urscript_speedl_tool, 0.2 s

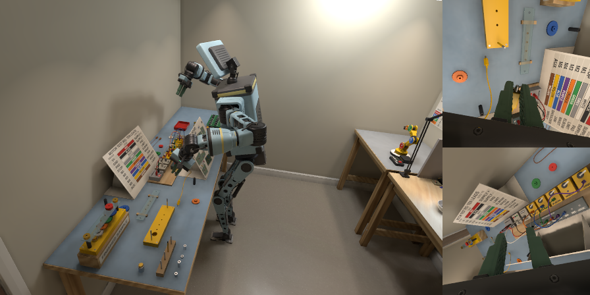R -252 548 1681, -38 82 -42, 42 56 71, 30. L -174 734 1010, -39 90 18, -84 -43 32, 11. Base. Camera 995, 4 49 87, 100 -8 0

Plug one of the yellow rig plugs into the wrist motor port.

speedl(in_tool([-0.008, -0.151, -0.042, 0.20, 0.39, -0.62]), a=5) # right
rq_move(186) # right
speedl(in_tool([0.071, 0.150, -0.205, -0.71, -0.11, 0.30]), a=5) # left
rq_move(255) # left
set_base([0.000, 0.000, 0.00])
